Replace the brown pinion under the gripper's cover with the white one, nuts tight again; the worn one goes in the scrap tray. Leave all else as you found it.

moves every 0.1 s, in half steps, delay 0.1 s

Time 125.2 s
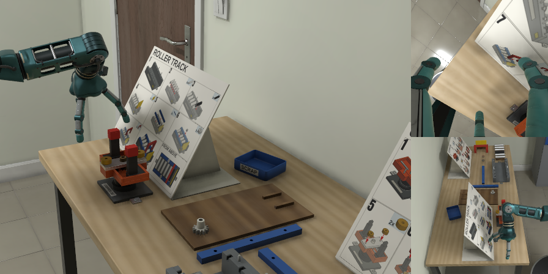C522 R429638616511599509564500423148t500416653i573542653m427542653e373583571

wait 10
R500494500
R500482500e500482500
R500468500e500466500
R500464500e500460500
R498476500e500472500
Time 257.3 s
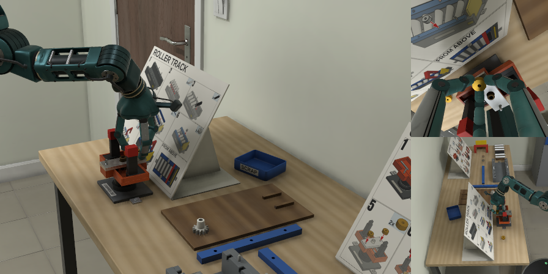C522 R465635563500600500441500420020t500481652i516509652m484509652e390575566

R500500498500412500500
R500500498500388500500
R500500498500384502500
R500500498500382502500
R500500500502390502500
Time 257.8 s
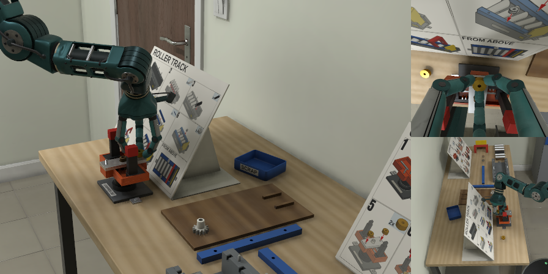C522 R465635563500600499507499400019t500481652i515509652m485509652e403567562

R498498500502428502500
hold
hold
hold
Rt500507497i492495496m509495496
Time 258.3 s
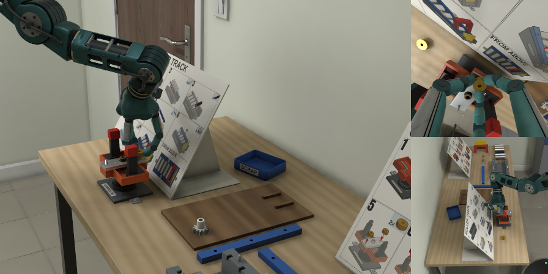C522 R465635563500600500556500417019t500482652i515509652m485509652e413557562

R500500498t500499500i499500500m501500500
R500500498500502500500i501500500m499500500
R500500500500510500500t500499500i501501500m499501500
R500500500498548500500t500499500i502501500m498501500
R500500498498588500500t500498500m498501500
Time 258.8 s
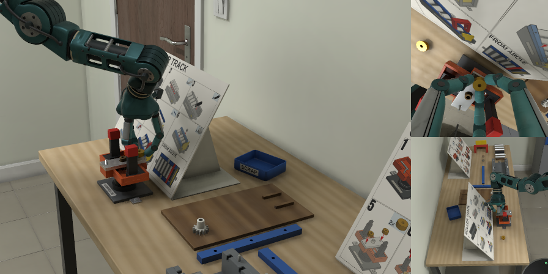C522 R465635563499600500551500414024t500479653i517510653m483510653e413557562

R498502500500610498500t500495499i503502499m496502499
R498500500500616498500t500496500i503502500
R498500502500616498500t500498500
R498500502500608498500m499501500
R500500502500568498500
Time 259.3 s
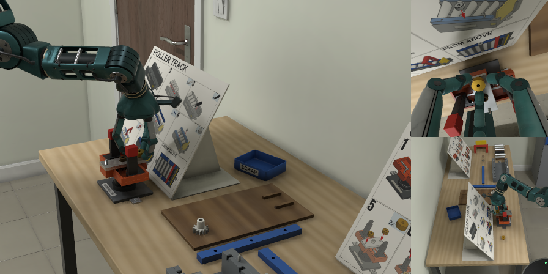C522 R465635562500600499467499406032t500475653i521512652m479512652e396572564

R500500502500528500500
hold
hold
hold
hold
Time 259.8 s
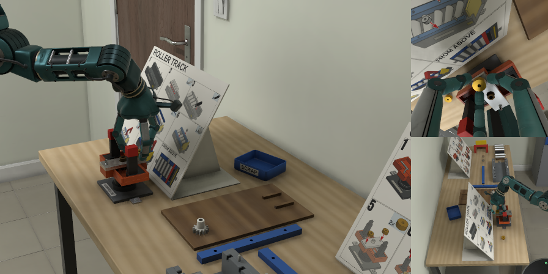C522 R465635563500600500440500420032t500475653i521512652m479512652e390575566

Rt500505500i496497500m503498501
hold
Rt500505500i495497500m504498500
Rt500505500i495497500m505497500
Rt500505500i499500500m505497500
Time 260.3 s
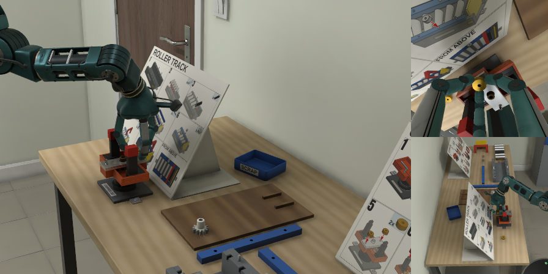C522 R465635563500600500440500420023t500480653i517510653m482510653e390575566

Rt500502499i498499499m502499499
Rt500506496i491495495m508496495
Rt500510495i486492493m512493493
R500500500500476500500
R500500500500432500500i488493494
R500500500500396500500
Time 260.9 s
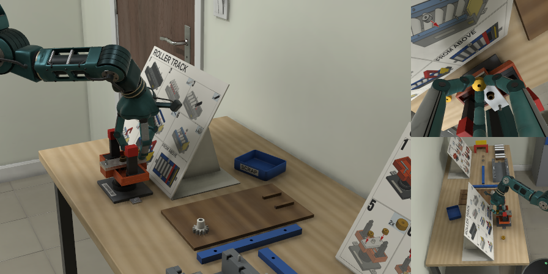C522 R465635563500600500444499417020t500481652i515509652m484509652e391575565

R500500500502384500500t500511495i487493493m512493494
R500500500502382502500t500512495i486492493m513492493
R500500500500382502500t500513494i484491491m515492492
R500498502500408500500t500514494i484490491
R498498502502452500500
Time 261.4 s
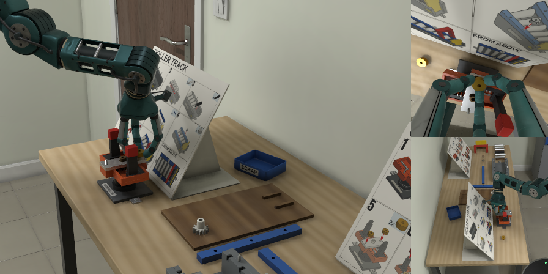C522 R465635563500600499538499407019t500482652i515509652m485509652e409561562

Ri484490491
hold
hold
Rt500507497i492495496m508495496
R500498500498502500500t500499500i499500500m501500500
R500498500498504500500i501500500m499500500
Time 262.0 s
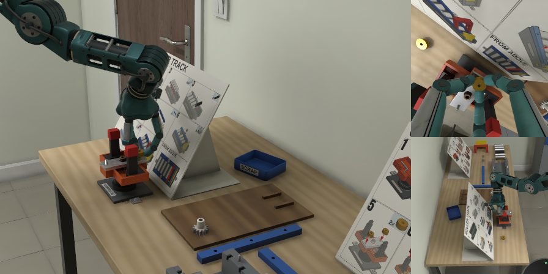C522 R465635563500600500557500418019t500482652i516509652m484509652e413557562

R500500500500512500500t500499500i501501500m499501500
R500500500500548500500t500498499i501501499m498501499
R500500500500588500500i502501499m498501499
R498500500500610500500t500496500i504502500m496502500
R498500500500616498500t500496500
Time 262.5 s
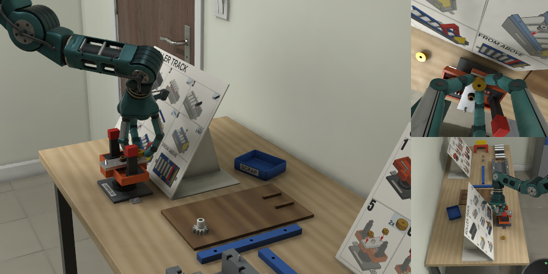C522 R465635563499600499528500404025t500478652i518510652m482510652e407563562

R498500502500616498500t500498500
R498500502500608498500
R500500502500570498500
hold
R502500500500504500500
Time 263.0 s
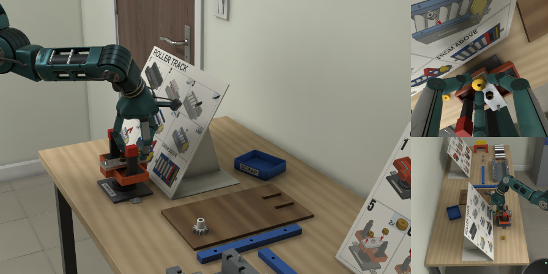C522 R465635563500600500442500419032t500475652i521512652m479512652e391575565

hold
R500500500
hold
hold
hold
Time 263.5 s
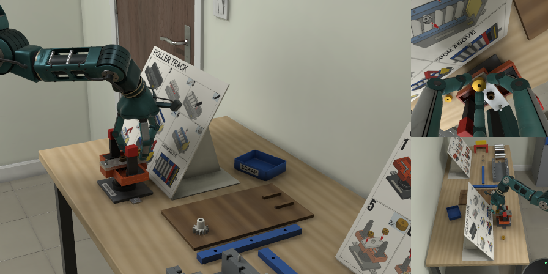C522 R465635563500600500440500420032t500475652i521512652m479512652e390576566

R498502500
hold
hold
hold
Rt500504500i496498500m504498500
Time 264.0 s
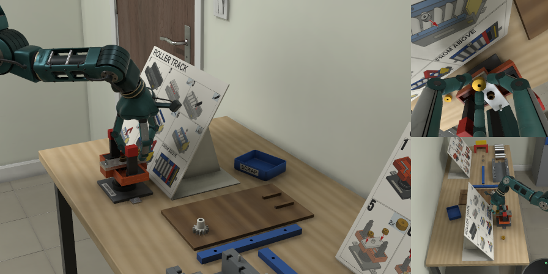C522 R464635563500600500440500420032t500475652i521512652m479512652e390576566

hold
Rt500504500i496497500m504498500
Rt500504500i496497500m504498500
Rt500499500i499500500m504498500
Rt500499500m504498500
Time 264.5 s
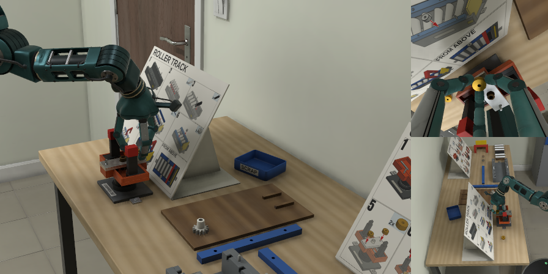C522 R465635563500600500440500420023t500479653i517510653m484510653e390576566

R500500500500476500500t500503499i496498498m502499499
R500500500500432500500t500509497i490494495m508495495
R502500500500398500500t500509497i488493495m509495495
R502500500500384500500t500509496i487493494m510494494
R502498500500382502500t500509496i486492493m511494494
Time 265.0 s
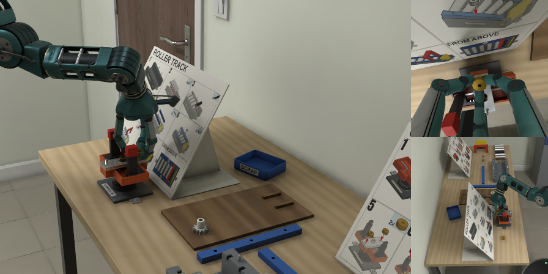C522 R464635563500600500486500401020t500481652i516509653m485508652e397571563

R502498500500382502500t500511495i485491492m513493493
R500498502502408502500t500512495i483491491m515492492
R500498502502452502500i482490490
R500498502500486500500i482490490m515491491
Ri482490490
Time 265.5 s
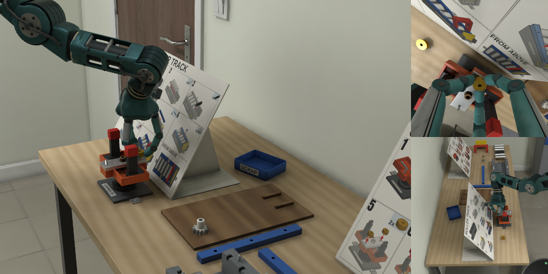C522 R465635563500600500556501417019t500482652i516509652m486508652e413558562

hold
Rt500510496i484492492m513493493
Rt500505498i492496496m507496497
Rt500500499i499500500m501500500
R500498502500502500500t500499500i501500500m499500500
Rt500499500i501501500m499501500
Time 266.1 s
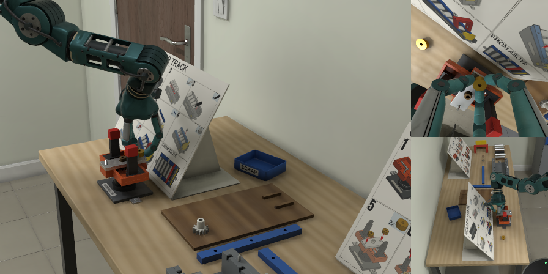C522 R465635563500600500556500417022t500480652i517510653m485509652e413558562

R500500500500528500500t500498500i501501499m499501499
R500500500498570500500t500497500i502501500m499501499
R500500500500602500500t500497500i503502500m498501499
R498500500500612500500
R498500500500616500500
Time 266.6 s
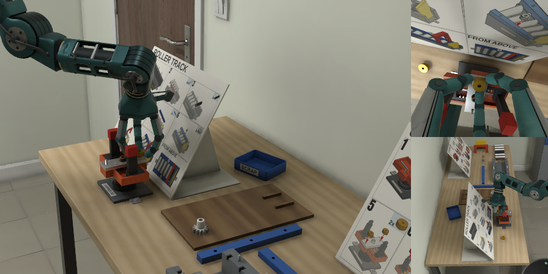C522 R465635563500600500508500400029t500477652i520512653m482511652e405565562

R498500502500616500500m498501500
R500500502500592498500
R500500502500548498500t500499500m498501501
hold
hold
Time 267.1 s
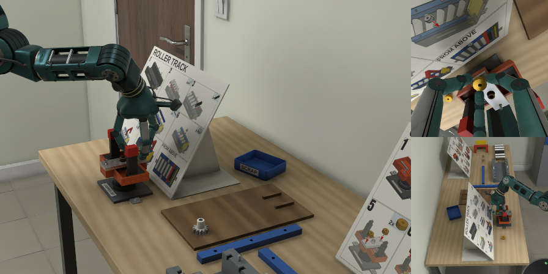C522 R465635563500600500440500420032t500476652i521512653m479512652e390575566

hold
hold
hold
R500500500
hold
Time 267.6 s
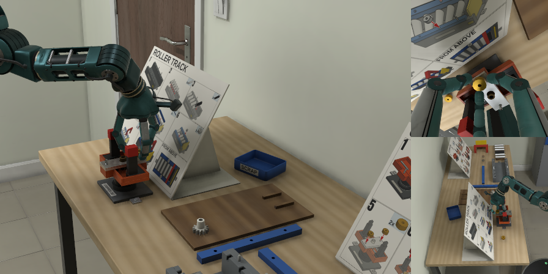C522 R465635563500600500440500420032t500475652i521512653m479512653e390576566

R500500498
hold
hold
Rt500502500i497498500m503498500
Rt500505500i495497500m505497500
hold
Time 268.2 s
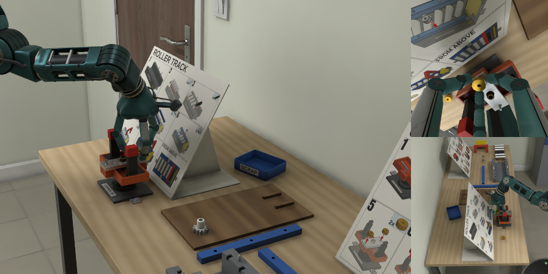C522 R465635563500600500440500420031t500476652i521512653m479512653e390576566

Rt500505500i495497500m505497500
Rt500505500i495497500m505497500
Rt500502499i496498498m504498498
Rt500507496i490494494m510494494
Rt500512494i484491490m515491490
R502500500500492500500t500513494i484490490m516491491
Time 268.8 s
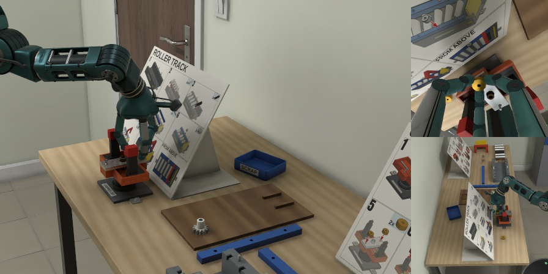C522 R465635563500600500440500420020t500481652i515509653m485509652e390576566

R500500500500454500500
R500500500500412500500i485491491
R502500500500388500500
R502498500502382502500
R500498500502382502500
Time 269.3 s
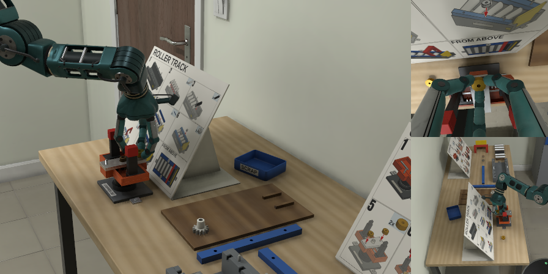C522 R465635563500600499497499400019t500481652i515509652m485509652e399570563

R500498502500390500500
R498498502500430500500
R498498502500472502500
R498498502500494502500
hold
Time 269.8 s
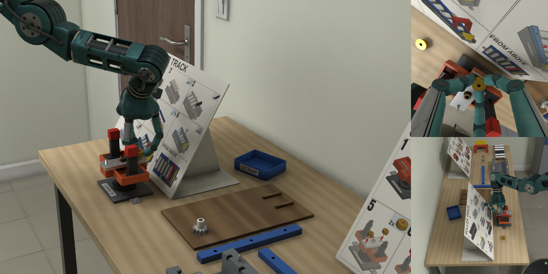C522 R465635563500600500556500417019t500481652i515509652m485509652e413558562

hold
R498500502500502500500t500509496i489493494m511493494
R498498502500504500500t500503498i496497498m504498498
Rt500499500i501500500m499500500
R498500502500510500500t500499500
R500500500500548500500t500498500i501501500m499501500
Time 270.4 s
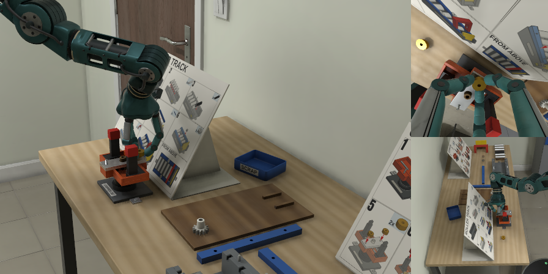C522 R465635563500600500556500417022t500480652i516509652m484509652e413557562

R500500500500590498500t500497500i501501500m499501500
R498500500500612498500t500496500i503502500m497502500
R498500500500614498500m497502499
R500500500500616500500t500499500i503502500
R500500502500608500500m498501500
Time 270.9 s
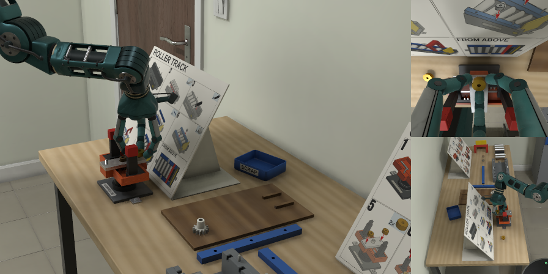C522 R465635563500600500488500401029t500476652i519511652m481511652e400569563

R500500502500570498500
R500500502500528498500
hold
hold
Rt500502500i497499500m502499500
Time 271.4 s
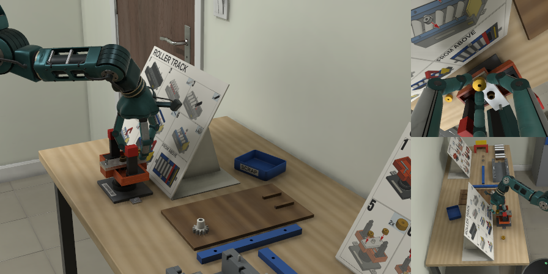C522 R465635563500600500440500420032t500476652i521512653m479512652e390575566

Rt500504500i496497500m504498500
Rt500504500
Rt500504500i495497500m504498500
Rt500504500i495497500m504498500
Rt500499500i499500500m504498500
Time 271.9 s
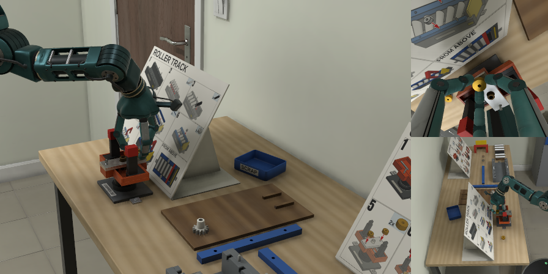C522 R465635563500600500440500420024t500480652i517510653m482510652e390575566

Rt500503498i495497497m504498498
Rt500508496i489494494m510494494
R500502500500492500500t500510496i488493493m511494494
R500500500500454500500
R498500500500412500500
R498500500500388500500
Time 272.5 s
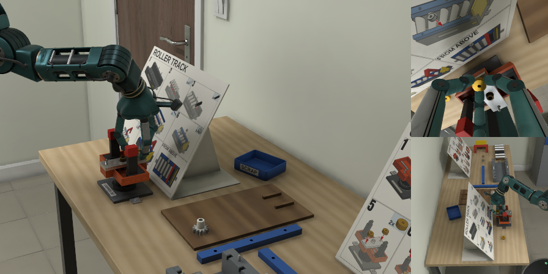C522 R465635563500600500450500413020t500481652i515509652m484509652e392574565

R500500500500384502500t500510496i487493494m512493494
R500500500500384502500t500511495i486492492m513492492
R498500500500390502500t500512494i484491491m515491491
R498498500502428500500t500512495
Rm515491492
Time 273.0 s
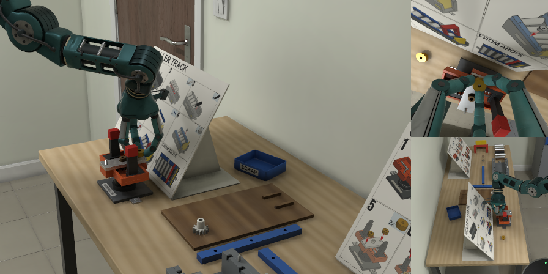C522 R465635563500600500537500407019t500482652i515509652m484509652e411560562

Rt500509496i487492493m512492494
Rt500507497i489493495m510494495
R498500500498500500500t500506498i492495496m508495496
R500500498t500502500i497498499m503498499
R500500498498502500500t500499500i500500499m499500500
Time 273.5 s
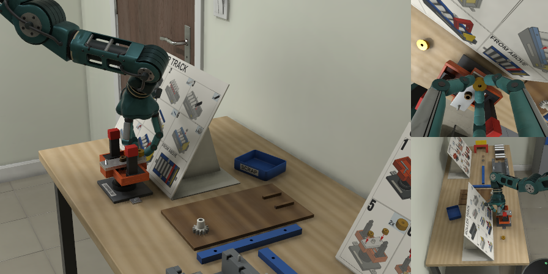C522 R465635563500600500556500417020t500482652i516509652m484509652e413558562

R500500498500504500500i501500500
R500500500500510500500t500499499i501501499m499501499
R500500498500546500500t500498500i502501500m498501500
R500500498500588500500t500497500i502501500m497502500
R498500500500610500500t500497500i502501500m498501500
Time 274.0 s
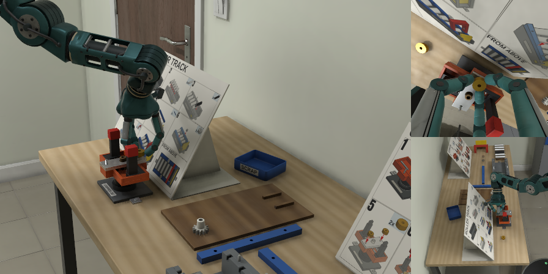C522 R465635563500600500545500411025t500479652i518510652m482510652e411560562

R498500502500614500500t500499500i502501500
R498500502500616498500t500499500i502501500m499501500
R500500502500608498500i502501500
R500500502500570498500
hold
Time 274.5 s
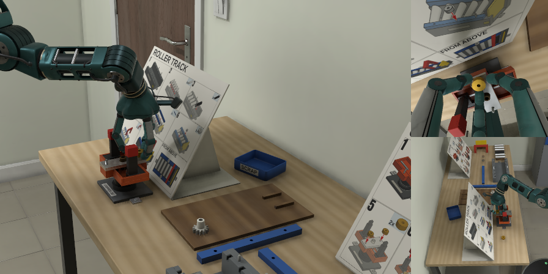C522 R465635563500600500451500413031t500476652i520512652m480512652e393574565

R500500500500504500500
R500500500500500500500
hold
Rt500502500i498499500m501499500
Rt500504500i496498500m503498500
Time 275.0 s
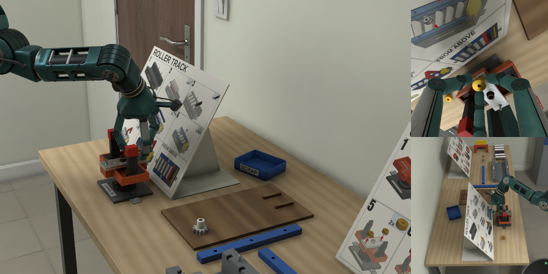C522 R465635563500600500440500420032t500476652i521512652m479512652e390576566

Rt500504500
Rt500504500i496498500m503498500
Rt500504500i496498500m503498500
Rt500502500i496498500m503498500
Rt500502499i497498499m503498499
Rt500507497i491495495m509495496
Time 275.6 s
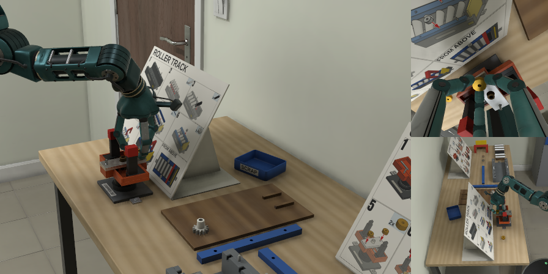C522 R465635563500600500440500420022t500481653i516510653m483510653e390575566

Rt500512494i485491491m514492492
Rt500513494i484491491m515491491
R500500500500492500500
R500500500500454500500
R500500500500412500500m514492492
R500500500500388500500
R500500500500384502500
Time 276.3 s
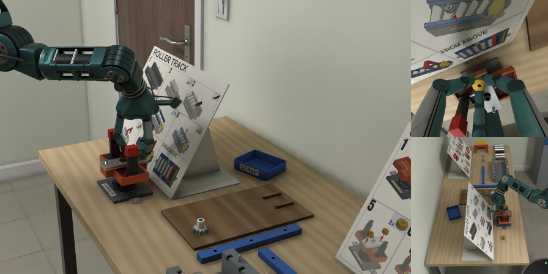C522 R465635563500600499467500406019t500482652i515509652m484509651e395572564

R500500500500382502500
R500500500500390502500
R500500500502428502500
hold
hold
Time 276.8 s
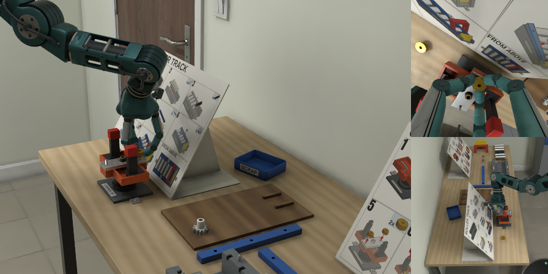C522 R465635563500600500555500416019t500482652i515509652m484509651e413558562

hold
Rt500506497i493495496m507496497
Rt500499500i499500500m501500500
R500500500500502500500i501500500m499500500
R500500500500510498500t500499500i501501500m499501500
R500500500498548498500t500498500i502501500m499501500
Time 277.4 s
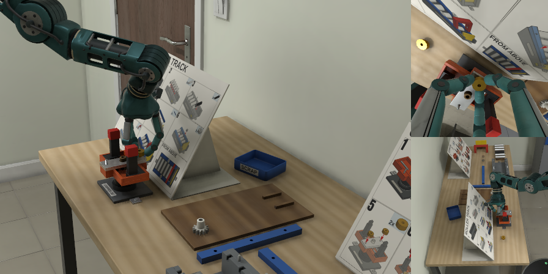C522 R465635563499600500556500417022t500480652i516509652m483510652e414557562

R500500500498588500500t500497500i502501500m498501500
R498500500500610500500t500497500i503501500m497502500
R498500500500616498500m499501500
R498500502500616498500i502501500m499501500
R500500502502608498500i502501500
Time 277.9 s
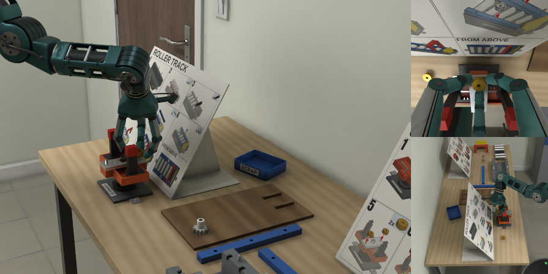C522 R465635562500600499488499401029t500476652i519511652m480511652e399570563

R500500502502570498500m499501500
R500500502500528500500t500499500
hold
hold
hold
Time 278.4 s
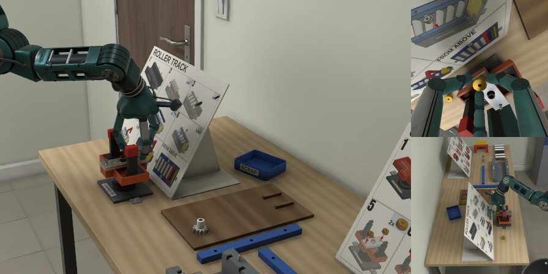C522 R465635563500600500440500420032t500475652i521512652m479512652e390575566

hold
R498500500t500505500i496498500m503498500
hold
Rt500505500i496498500m503498500
Rt500505500i496498500m504498500
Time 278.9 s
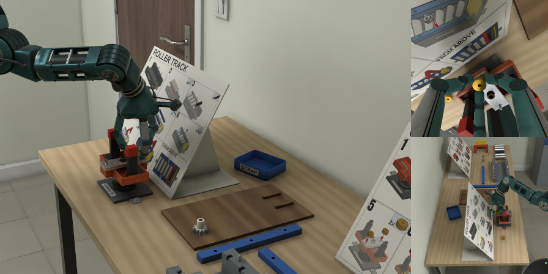C522 R465635563500600500440500420026t500479653i518511652m481511652e390575566

Rt500501500i496497500
Rt500499500i500500499m504498501
R500500500500476500500t500505498i495497497m503498498
R500502500500432500500t500511496i489494495m509495495
R500502498500396500500t500512495i488493494m510494494
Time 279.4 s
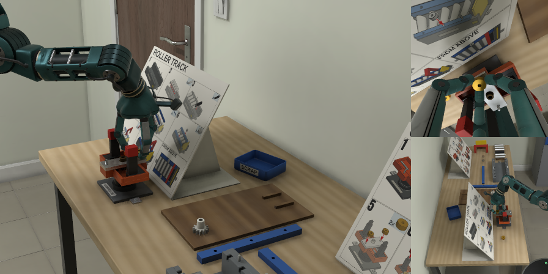C522 R465635563500600500450500414022t500481653i517510652m484509653e391575565

R500500498500384500500i488493494m511494494
R500500498500384502500t500512494i487492493m513493493
R500500498500384502500t500513494i486491492m514492492
R498498500502406502500t500514494i485491492m515491492
R498498500502450502500
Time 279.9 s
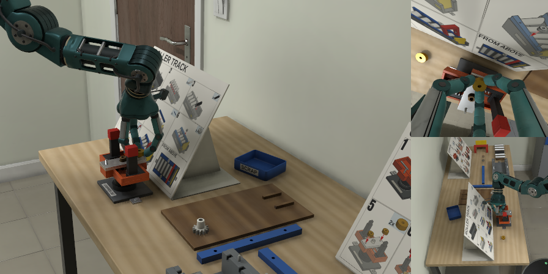C522 R465635563501600500546500411019t500482652i515509652m484509652e409562562

Rt500511495i487492494m513492493
Rt500509496i490494495m510494494
hold
Rt500505498i495497497m505497497
R500500498498502500500t500501500i499500500m501500500
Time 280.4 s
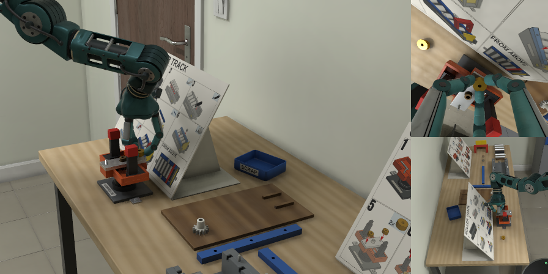C522 R465635563500600500556500417020t500482652i516509652m484509652e413557562

Rt500499500i501500500m499500500
R500500498500502500500t500499500m499501500
R500500498500526500500t500498500i502501500m498501500
R500500498500570500500t500498500i502501500m498501500
R498500500500602500500t500496499i504502500m497502500
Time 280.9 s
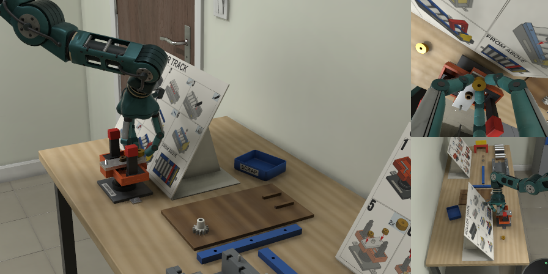C522 R465635563500600500545500411025t500479653i518510652m482510652e412558562

R498500502500614498500t500496499
R498500502500614498500
R498500502500616500500t500499500
R500500502500590498500
R500500502500548498500
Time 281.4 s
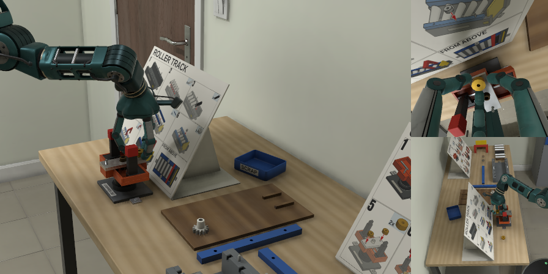C522 R465634563499600500450500413033t500475652i521512652m479512652e394573564

hold
Rm499500500
R500502500
Rt500505500i496498500m503498500
hold
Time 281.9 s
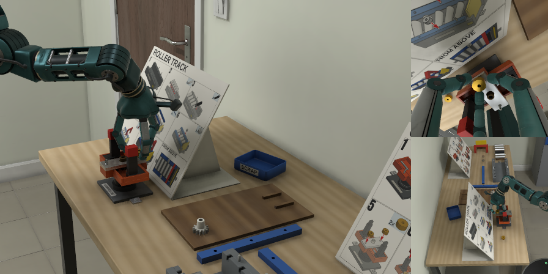C522 R465635563500600500440500420033t500475652i521512652m479512652e390576566

Rt500505500i496498500m504498500
Rt500505500i496497500m504498500
Rt500505500i496497500m504498500
Rt500499500i498499500m499500500
R500500500500476500500t500505498i494496497m506497497
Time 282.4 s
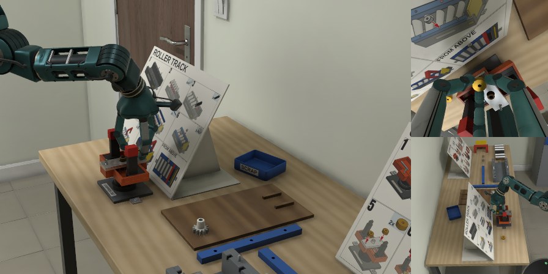C522 R465635563500600500440500420022t500481653i517510653m483510653e390576566

R500500500500432500500t500510495i488493493m512493493
R500500500500396502500m512493494
R500500500500384502500t500510495
R500500500500382502500t500511495i487493493m512493494
R500498500502384500500t500512494i486492492m514492493
